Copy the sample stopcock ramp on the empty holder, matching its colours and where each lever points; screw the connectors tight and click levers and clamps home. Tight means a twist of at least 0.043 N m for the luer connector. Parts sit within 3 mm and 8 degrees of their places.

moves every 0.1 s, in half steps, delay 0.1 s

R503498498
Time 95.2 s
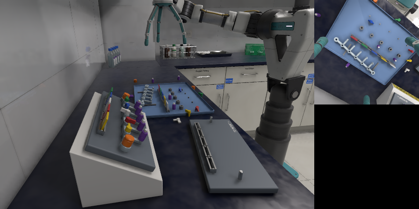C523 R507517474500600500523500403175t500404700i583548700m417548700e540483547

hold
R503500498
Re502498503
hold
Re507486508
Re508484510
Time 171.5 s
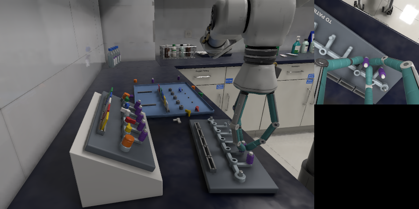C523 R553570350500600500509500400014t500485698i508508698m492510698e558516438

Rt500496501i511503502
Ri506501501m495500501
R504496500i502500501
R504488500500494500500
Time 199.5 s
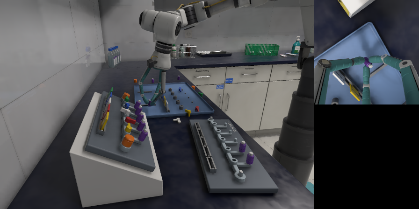C523 R493572429472595515444471577011t500489699i511506700m489506700e537492500

R506524494557488516500
R507526496538492511500m513498496e488508429
R504522500e493500458
R505516502i487498496e496498481
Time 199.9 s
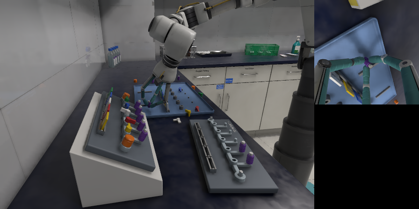C523 R492574430462584539443446562011t500489699i511505700m489506700e534494487

R503510501e499498494
Rm514498496
hold
Ri486498495
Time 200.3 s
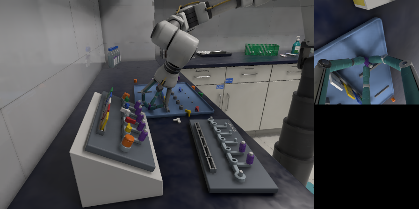C523 R492576430461583541443444560011t500489699i511505700m489506700e534494486

Rm515498495
hold
hold
Rt500494501i491502496m509502496
Rt500492500i494504496m507503496
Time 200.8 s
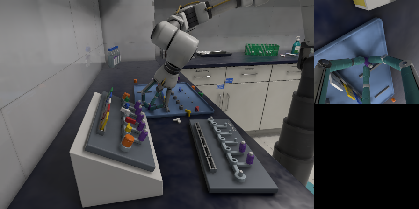C523 R492576430461583541443444560011t500488699i511506700m489506700e534494486

Rt500494500i495504496m506503496
Ri495502497m505502497
Rt500498500i496501498m504501497
Ri497500499m503500498
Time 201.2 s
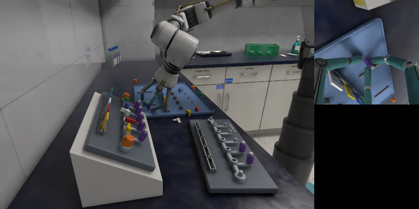C523 R492576430461583541443444560019t500483699i512510697m489510698e534494486

R504496500t500498501i498500500m502500500
Rt500498501m501499500
Ri499499501m501499501
R503496501t500497501i500499501m500499501
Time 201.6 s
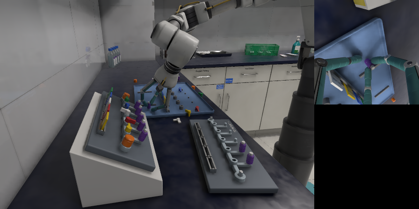C523 R493576430461583541443444560021t500482699i512511698m488510698e534494486

Ri501499501m499499501
hold
Ri502499500m498500500
Rt500498500i503500500m497500501
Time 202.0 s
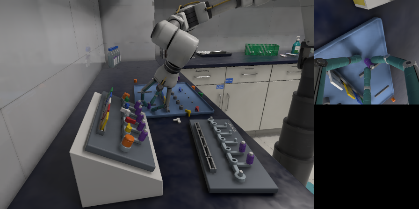C523 R493576430461583541443444560022t500481700i513510699m487509699e534494486

hold
hold
R502484499499500498500
R502464499496500497500
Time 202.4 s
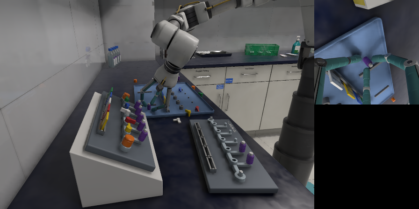C523 R493576430461583541443444560025t500480700i516510699m484509700e534494486

R499444503487500489500t500499500
R498432508476500477500t500501500
R493434513465500467500t500502500
R490444515457500460500
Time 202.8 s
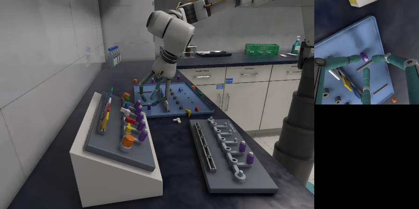C523 R493568430470590532438456565025t500480700i516510699m484509700e534489493

R488456516455500456500
R488466516452500456500
R489480513458500462500
R492498511466500471500
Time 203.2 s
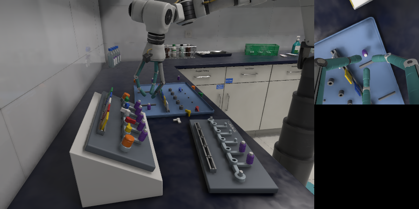C523 R492563431492599510432487572025t500481700i516510699m484509700e536486505

R497508506479500482500
R499508503488500491500
hold
hold
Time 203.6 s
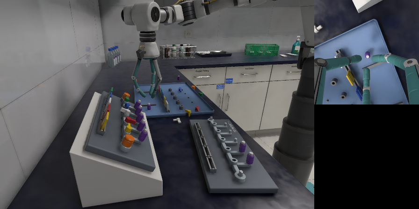C523 R492565431500600500431500573025t500481700i516510699m484509700e538487508

R503498498
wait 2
R502512499
R501536502
R499556503
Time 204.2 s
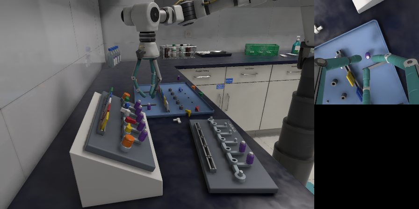C523 R492565431500600500431500573025t500481700i516510699m484509700e538487508

R499566503
R500554500
R503534501
hold
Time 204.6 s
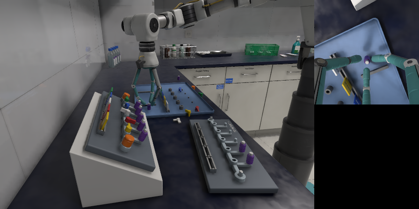C523 R491575431500600500431500573025t500481700i516510699m484509700e539491507

hold
hold
Rt500501500m501500500
Rt500505500i497498501m504498500
Rt500505500
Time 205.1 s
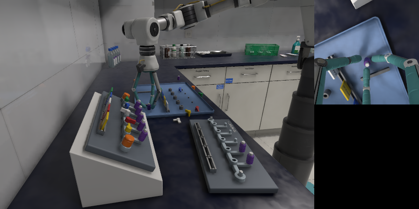C523 R491576432500600500431500573024t500482700i516510699m484509700e539491507

Rt500505500i496497500m504497500
Rt500502499m502499499
Rt500510496i488493495m512493495
Rt500501500i498499500m501499500
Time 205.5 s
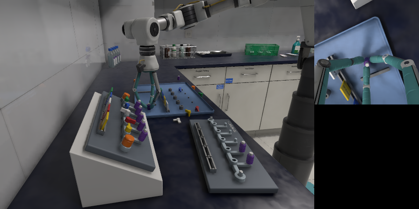C523 R491576432500600500431500573013t500488699i512507699m489506699e539491507

R502486499t500506498i492495497m508496497
R502470499t500515495i480489492m519489492
R502456499t500523490i471483485m529483485
R504448500t500520492i473485487m526485487
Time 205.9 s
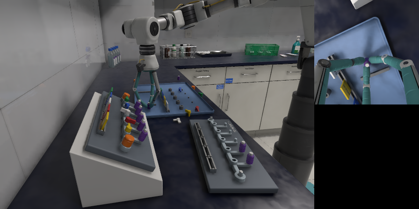C523 R491574432500600500431500573008t500490698i510506699m491505698e538490507

R504458500t500517493i476486488m524487489
R504472500t500515494i477487489m522487490
hold
R502492499
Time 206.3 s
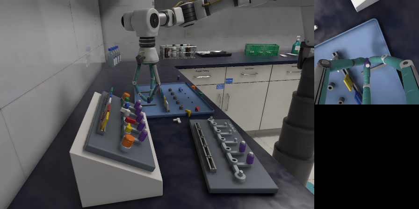C523 R491569432500600500431500573008t500491698i510506699m491505698e538488508

Rt500515495i478488490m522488490
hold
hold
R512496489500492500500t500514495m521488491
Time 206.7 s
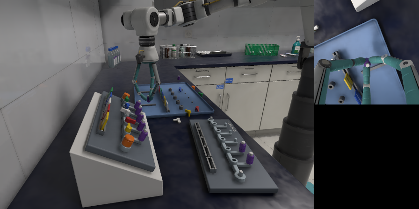C523 R491568432500600500431500573008t500491698i510506699m491505698e538488508

R528494473500478500500t500513495i480489491m520489491
R550490447500456500500m519490491
R572488423500434500500t500512496i481490492m519490492
R591486401500416500500
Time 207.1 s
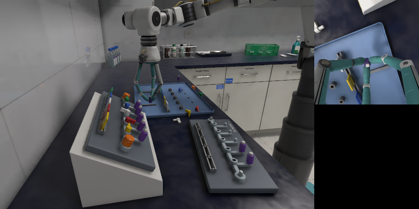C523 R495568427500600500422500563008t500491698i510506699m491505698e537489505

R606484386502402499500
R612482376502394499500
R616482371500390500500
R618482370499388498500m518490492
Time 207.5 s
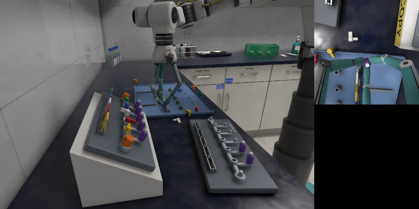C523 R510566410500600500401500517008t500491698i510506699m491505698e535491493

R621480371499388498500t500511496
R621482371499388498500i482491492
R621482371499388498500m518491492
R619482372499390498500
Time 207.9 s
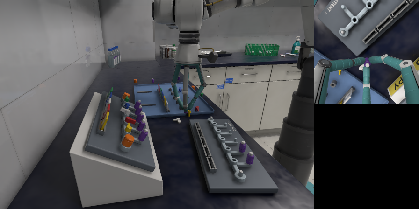C523 R528563390501600500409500458008t500491698i510506699m491505698e533492476

R615484374500392500500t500512496i481490492m519490492
R608488385500400500500
R594496397498412501500
R574510422497432499500
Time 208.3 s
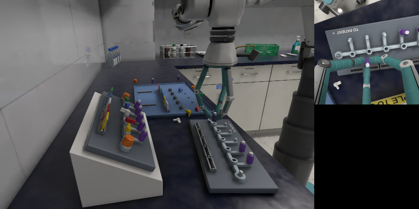C523 R546561371501600500446501416008t500491698i510506699m491505698e534491457

R550526447497452499500
R530530472
R516522487500486500500t500511496i481491492m518491492
hold
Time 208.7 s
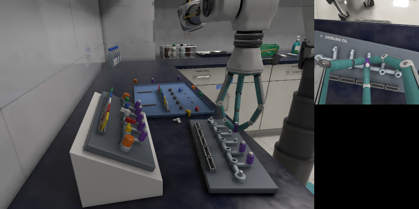C523 R553565362501600500469500405008t500491698i510506699m491505698e536493450

hold
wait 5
R502498499
hold
Ri480490491m519491492
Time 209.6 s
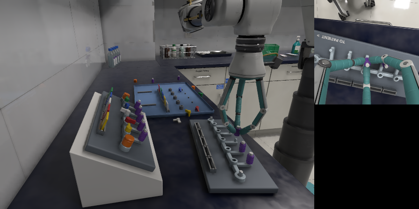C523 R553566362501600500471500404008t500491698i510506699m491505698e536493449

hold
R503498501
hold
R503500501
R501504502496500497500
R499508503495500496500
R499510503
R501510502496500497500
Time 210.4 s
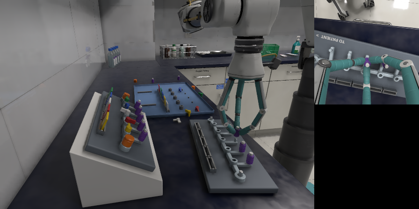C523 R553567362502600499471499404008t500491698i510506699m491505698e536494451

R503510498
R503512498
R503514501
R503516501
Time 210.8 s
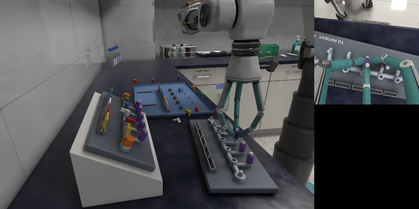C523 R553569362503600497471498404008t500491698i510506699m491505698e536495452

hold
R503508501500506500500
R503506501500526500500t500512496m520491491
R503506501500554500500
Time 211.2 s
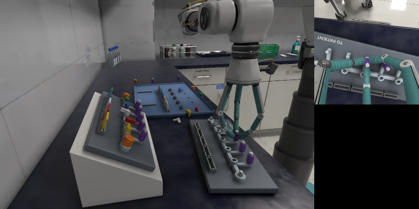C523 R553570362503600497470498405008t500491698i510506699m491505698e536495452

R504506503500590500500t500513495i478490490m521490491e508524507
R505506502500622500500i477490490
R505506502500644500500t500514495i476490490m522489491
R505506502500654500500t500515495i475489489m523488490
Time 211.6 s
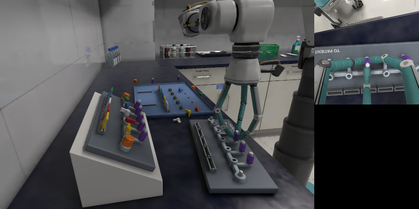C523 R554570362502600496430498428008t500491698i510506699m492506698e538499453

R504506500500658500500t500515494i474488488m524487489
R504506500500658500500i474489488e519538496
R504506500500658500500t500515495i475489489m523488490
R503506498500658500500i474489488m524488489
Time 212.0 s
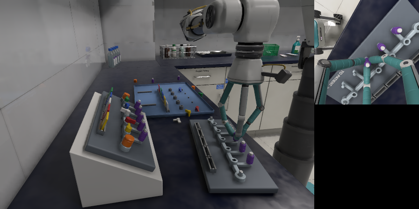C523 R554570362498600496400498502008t500491698i510506698m492506698e540503452

R503506498500658500500t500516494i472488487m525487488
R503506498500658500500i473489488m524487489e526542485
R503506498500660500500i474489488
R502506499500660500500t500515494m524488489e517524486
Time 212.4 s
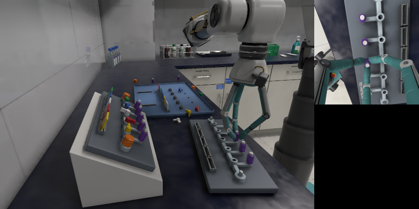C523 R554570362496600498434499575008t500491698i510506698m492506698e543509450

R502506499500660500500e510510485
R502504499500658500500e502498487
R500504500500658500500t500516494i472488487m525487488e499492489
R500504500500658500500e500496491
